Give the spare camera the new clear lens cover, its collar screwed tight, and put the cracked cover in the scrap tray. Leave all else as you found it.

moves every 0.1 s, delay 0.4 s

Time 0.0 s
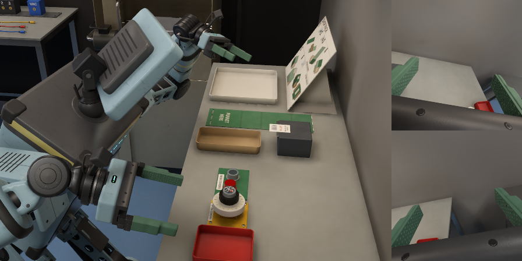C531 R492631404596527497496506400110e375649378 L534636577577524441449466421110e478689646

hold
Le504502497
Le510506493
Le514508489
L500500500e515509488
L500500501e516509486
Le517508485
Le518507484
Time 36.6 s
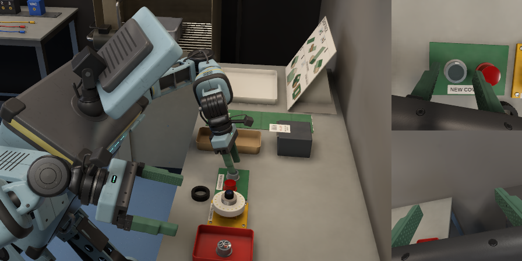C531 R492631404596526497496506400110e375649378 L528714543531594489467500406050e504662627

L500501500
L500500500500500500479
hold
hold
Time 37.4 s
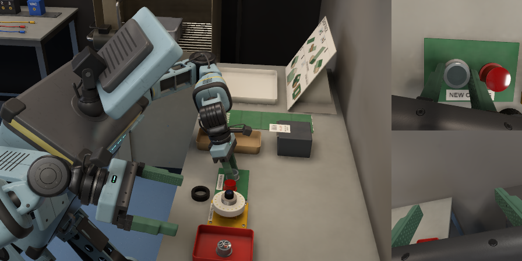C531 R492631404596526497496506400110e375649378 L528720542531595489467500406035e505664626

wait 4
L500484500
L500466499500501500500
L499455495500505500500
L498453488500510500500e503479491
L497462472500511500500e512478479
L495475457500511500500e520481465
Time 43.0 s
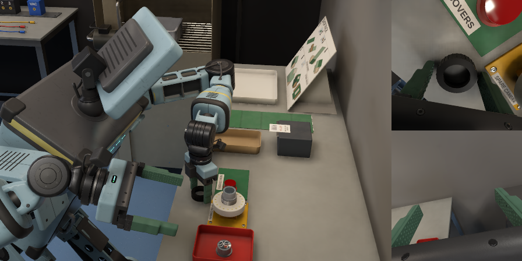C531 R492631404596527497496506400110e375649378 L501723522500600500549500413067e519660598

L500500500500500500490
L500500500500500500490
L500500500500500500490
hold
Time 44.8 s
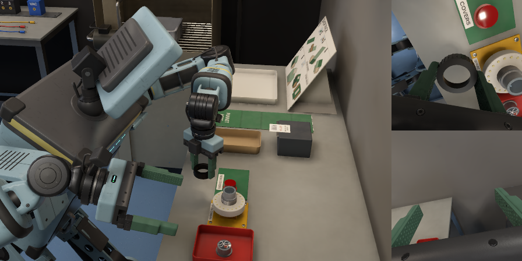C531 R492631404596526497496506400110e375649378 L505697518500600500576500435054e517645593

L518508482500489499500
L510510491499494499500
L503510497
L501509500500500500500e500500499
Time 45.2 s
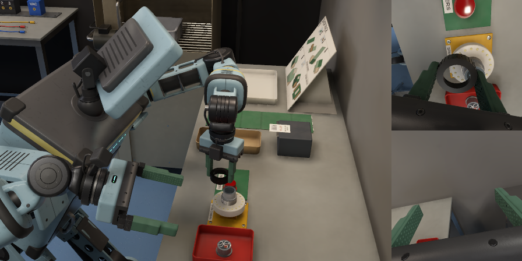C531 R492631404596527497495506400110e375649378 L516696506499600501589501455054e519645584

L500509500
hold
L500502500
hold
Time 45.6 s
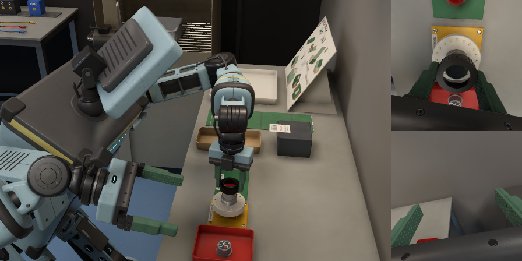C531 R492631404596527497496506400110e375649378 L521700501500600500594500465054e520647579

hold
L499501501
L499502501
L500505501
L500507500
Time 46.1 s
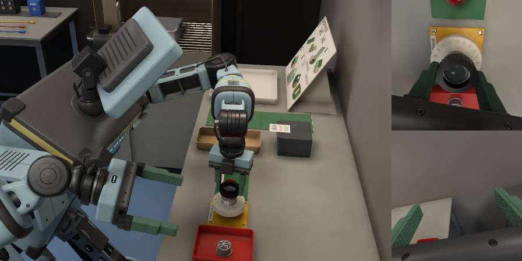C531 R492631404596526497496506400110e375649378 L521702501500600500594500465054e520647579

L500510500
L500514500
L500509500
hold
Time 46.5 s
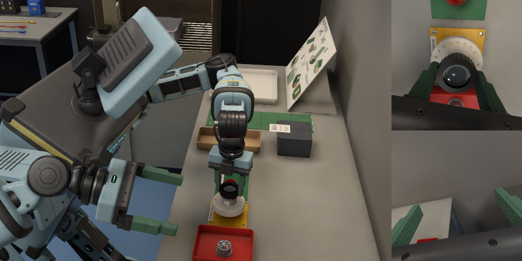C531 R492631404596526497496506400110e375649378 L521703501500600500594500465054e520647579

hold
L500501501500524500500
L500501500500549499500
L501502500500558499500
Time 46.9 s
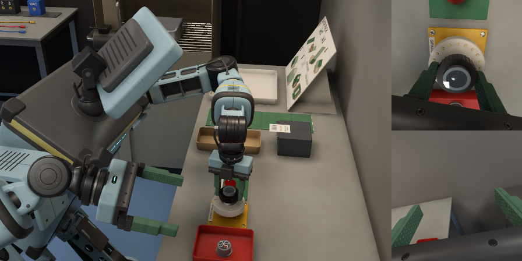C531 R492631404596527497496506400110e375649378 L521707501500600500594500465054e520649579

L501502500500558499500
L501502501499558499500e501506502
L500502501499559500500
L500502501499559500500
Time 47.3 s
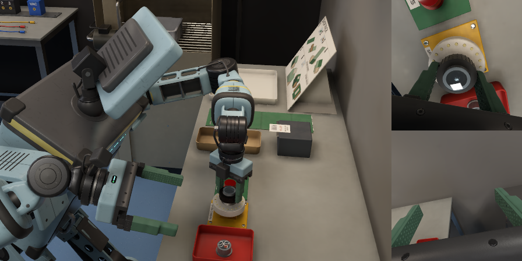C531 R492631404596527497496506400110e375649378 L521707501500600500567500426054e521651579

L500502500499559500500e501506502
L500502500499559500500
L500501500499559500500
L500501501499559500500
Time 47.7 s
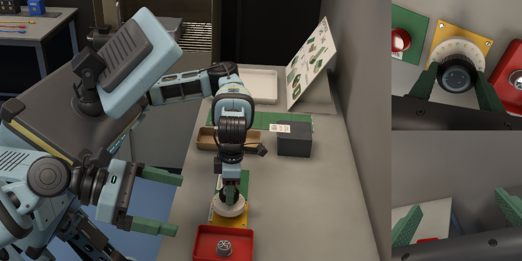C531 R492631404596527497496506400110e375649378 L521707501500600501485501401054e521654579

L500501501499559501500e501503502
L500501501499558501500
L500501501500559501500
L500501501500559501500
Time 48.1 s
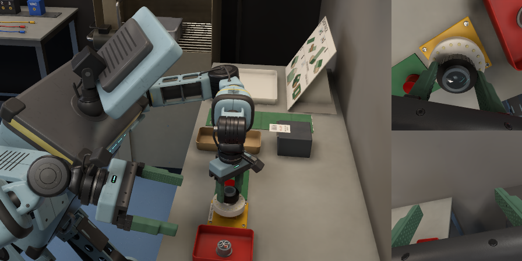C531 R492631404596526497496506400110e375649378 L521707501501600501413501450054e522656578

L500501501500558501500e500503500
L500501501500558500500
L500501501500558500500
L500501501500558500500
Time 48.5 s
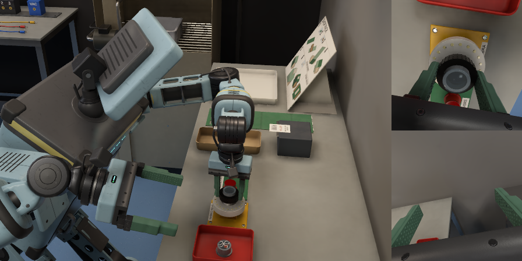C531 R492631404596526497496506400110e375649378 L521707501501600500411501546054e522659578

L500501501500559500500
L500501501500559500500
L500501500500558500500
L500501500500558500500e500500501
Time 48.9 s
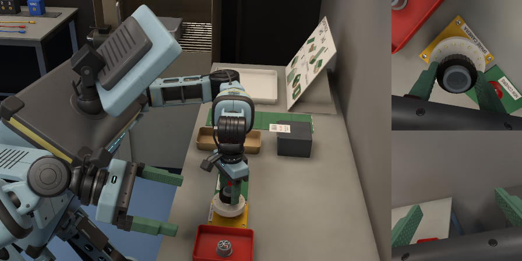C531 R492631404596527497496506400110e375649378 L521707501500600500480500598054e522660578

L500501501500559500500
L500501501500558500500
L500501501500554500500
L500501500500534500500
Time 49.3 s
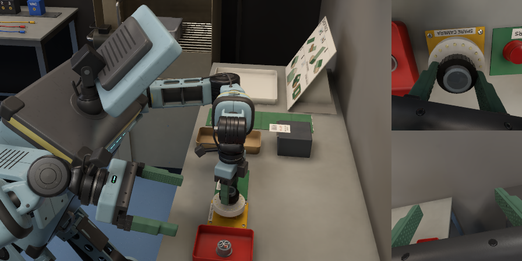C531 R492631404596526497496506400110e375648378 L521707501500600500555500584054e522662578

hold
hold
hold
L500501501500500500510
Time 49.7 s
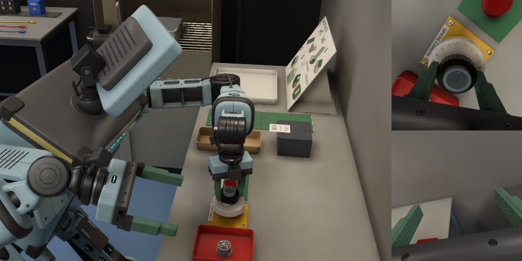C531 R492631404596526497496506400110e375648378 L521707501501600500598499517054e522663578

hold
hold
hold
L500500499500487500500
L500500499500463500500
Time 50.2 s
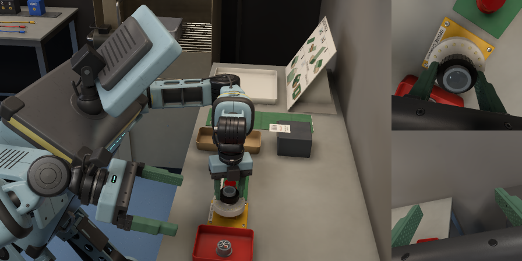C531 R492631404596526497496506400110e375648378 L521707501501600500599499513064e522663578

L500500500500447500500
L500500500500443500500
L500500500500441500500e500497501
L500500500500441500500
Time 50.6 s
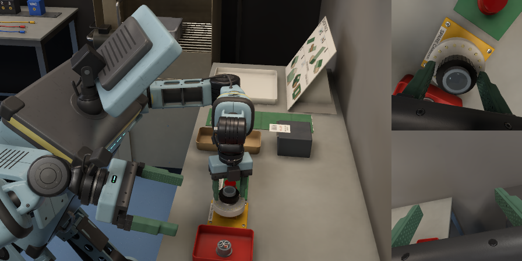C531 R492631404596526497496506400110e375648378 L521707501500600500598499521064e522663578

L500499500500442500500
L500499500500442500500
L500500500500442500500e499494501
L501500500500442500500
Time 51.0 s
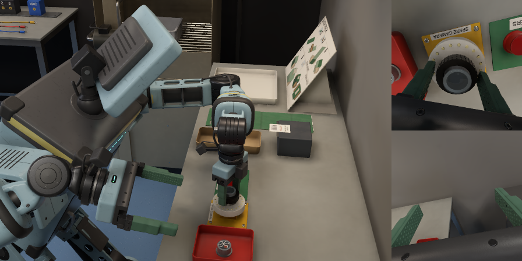C531 R492631404596527497496506400110e375649378 L521708501500600500549500587064e522663578

L501500500500441500500
L500502501500442501500
L500499500500442500500
L500499500500442500500e500495499
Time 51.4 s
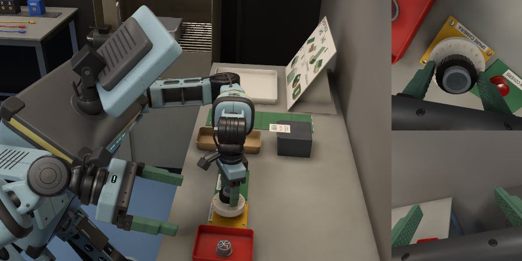C531 R492631404596526497496506400110e375648378 L521707501500600500463500593064e522661578

L499500500500442500500
L499500500501442500500
L500499500501442500500
L500500500500442500500e499493501
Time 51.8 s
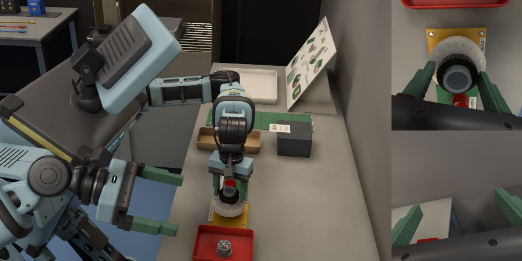C531 R492631404596527497496506400110e375648378 L521707501500600500404500529064e522660579

L501500500500442500500
L500500500500442500500
L500501500500441500500
L500499500500442500500
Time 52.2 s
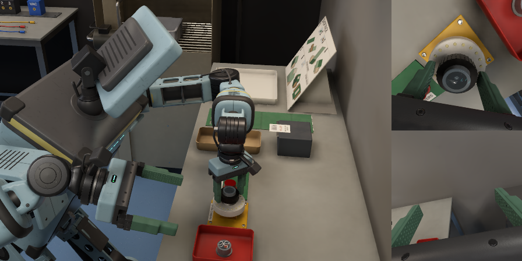C531 R492631404596526497496506400110e375649378 L521707501500600500417500444064e522659578

L500500500500441501500e500492500
L500500500500441501500
L500499500501442500500
L500500500501442500500
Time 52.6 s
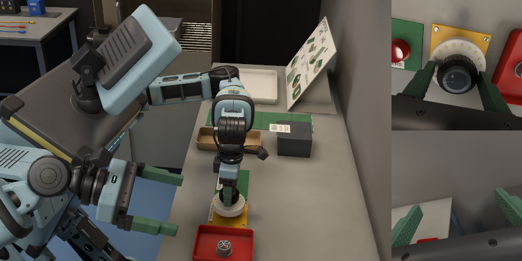C531 R492631404596527497496506400110e375648378 L521707501500600500491500400064e522657579

L500500500500455500460
L500500500500478500460
L500500500500495500460
L500500500500500500490
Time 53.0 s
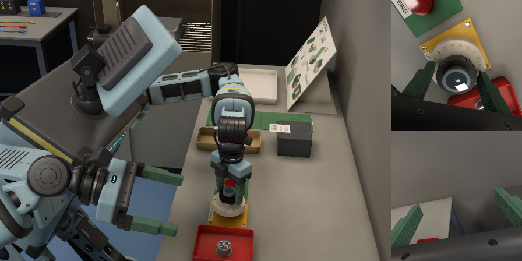C531 R492631404596526497496506400110e375648378 L521707501500600500572500430064e521654579

L500500500500514500490
L500500500500537500490
L500500500500553500500
L500501500500558500500e501502500
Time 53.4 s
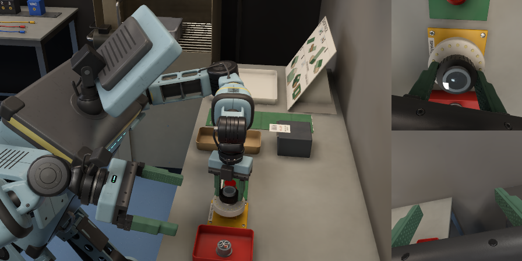C531 R492631404596526497496506400110e375648378 L521707501500600500594500465054e521653579

L500501500500558500500
L500501500500558500500
L500501500500558500500
L499501500499558500500
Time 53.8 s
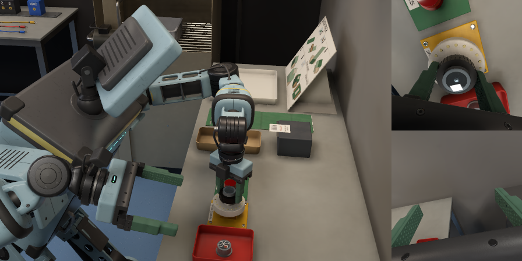C531 R492631404596527497496506400110e375648378 L521707501500600500567500426053e521655579

L499501501499558500500
L499501501499558500500e500501502
L500501501499558500500
L500501501500559500500
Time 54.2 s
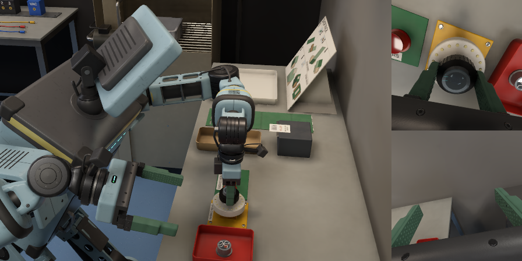C531 R492631404596527497496506400110e375648378 L521707501500600500484500401053e522657578

L500501501500559500500
L500501501500559501500
L500501501500558500500
L500501501500558500500
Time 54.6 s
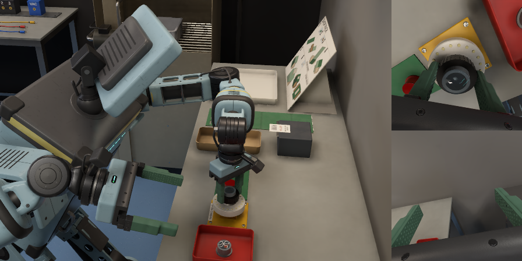C531 R492631404596526497496506400110e375648378 L521707500501600500414501450053e522658578

L501501501500558500500e500500501
L501501501500558500500
L501501501500558500500
L501501501500558500500
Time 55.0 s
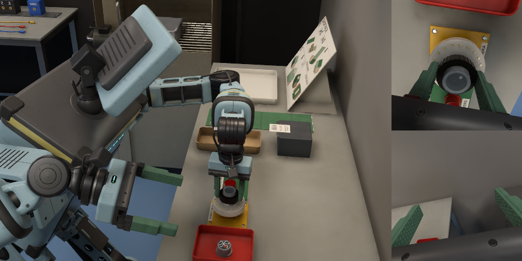C531 R492631404596526497496506400110e375648378 L521707500501600500407501536053e522660578

L501501501500558500500
L501501501499559500500
L501501500499559500500e500501501
L501501500500558500500
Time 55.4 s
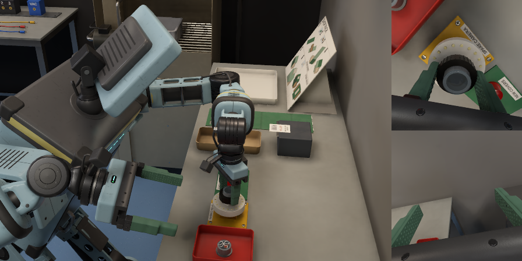C531 R492631404596526497496506400110e375648378 L521708500500600500469500595053e522661578

L501501500499558500500
L501501500499558501500
L501501500500545501500
L500501499500521501500
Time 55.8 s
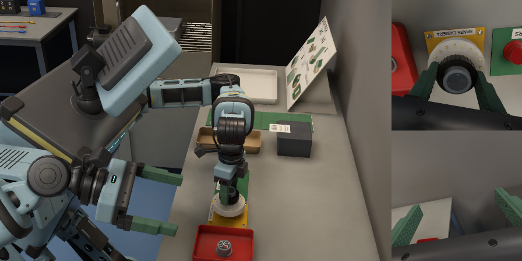C531 R492631404596526497496506400110e375648378 L521708501500600500555499584053e522663578

hold
hold
L500501499500500501500
hold
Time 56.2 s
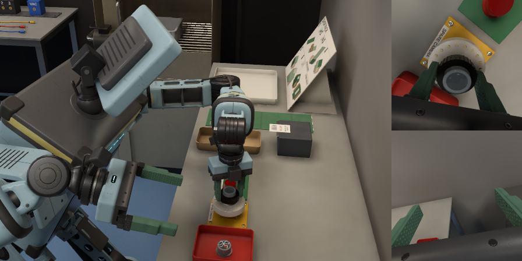C531 R492631404596526497496506400110e375648378 L521708501501600500598499518053e522664578

hold
L500501499500500501510
hold
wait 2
L500500500500486500500
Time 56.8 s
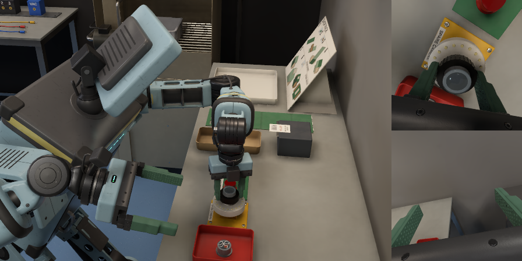C531 R492631404596526497496506400110e375648378 L521708501501600500599499513053e522664578

L500500500500463500500e500496502
L500500500500447500500
L500499501500442500500
L500500501500442500500
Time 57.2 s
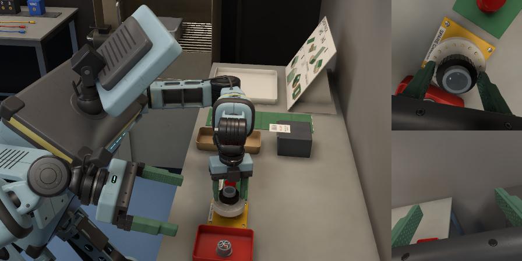C531 R492631404596526497496506400110e375648378 L521708500500600500599500513063e522664578

L500500500501441500500
L500500500501442500500e500496499
L500500500500442500500
L500500500500442500500
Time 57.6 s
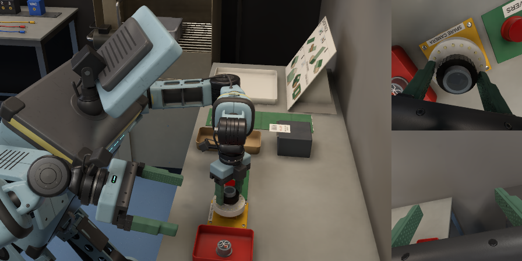C531 R492631404596526497496506400110e375649378 L521708501500600500567500574063e522663578

L500500500500441500500e499494502
L500500500500442500500
L500500500500442500500
L500501500500442501500
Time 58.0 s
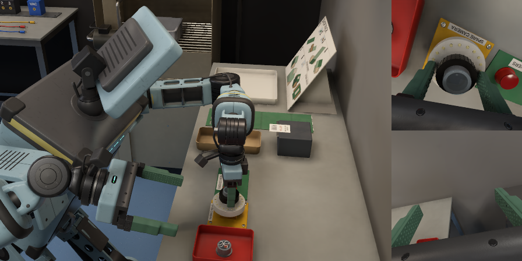C531 R492631404596527497496506400110e375649378 L521708501500600500485500599063e522662578

L500499500500442500500
L500500500500442500500e500496501
L500500500500442500500
L500499500501441500500
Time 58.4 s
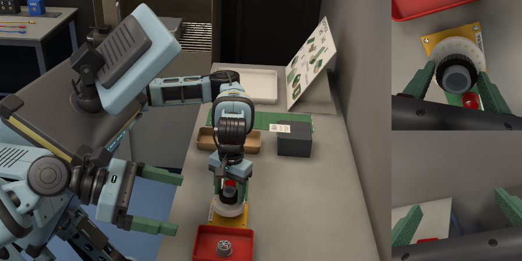C531 R492631404596527497496506400110e375648378 L521708501500600500413500550063e522660578

L500499500501442500500
L500501500500442500500e499493501
L500500500500442500500
L500499500500441500500
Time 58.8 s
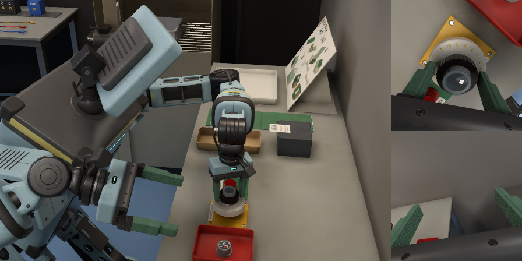C531 R492631404596527497496506400110e375649378 L521708501500600500407500464063e522659579

L500501500500442501500
L500500500500442500500
L500500500501442500500e500493500
L500500500501441501500
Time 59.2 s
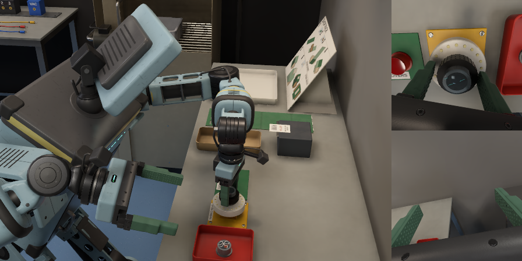C531 R492631404596526497496506400110e375648378 L521708501500600500469500405063e522657579

L500499500500442500500
L500499500500456500460
L500500500500479500460
L500500500500495500460
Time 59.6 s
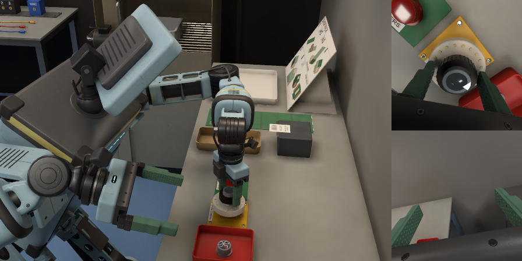C531 R492631404596527497496506400110e375648378 L521708501500600500555500416063e521655579

L500500500500499500490
L500500500500513500490
L500500500500537500490
L500500500500554500500e501502500
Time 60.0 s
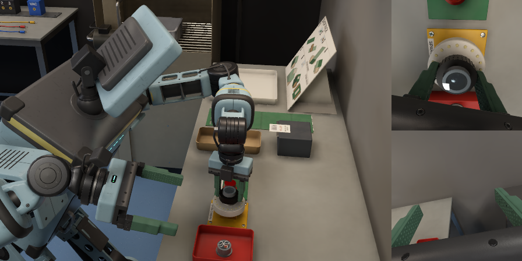C531 R492631404596526497496506400110e375648378 L521708501500600500594500465054e521654579

L500500500500558500500
L500500500500558500500
L500500500499558500500
L499500500499558500500
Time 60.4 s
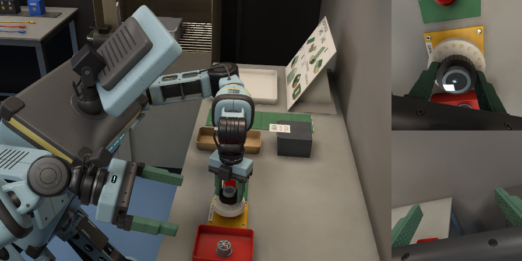C531 R492631404596527497496506400110e375649378 L521708501500600500582500442053e521655579

L499501500499559500500e500502501
L499501501499558500500
L499501501499559500500
L500501501499559501500
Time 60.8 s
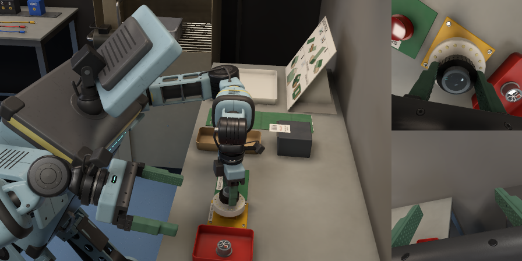C531 R492631404596527497496506400110e375648378 L521708501500600500507500400053e522657578

L500501501500558501500
L500501501500558501500
L500501501500558501500
L500501501500559500500e500500502
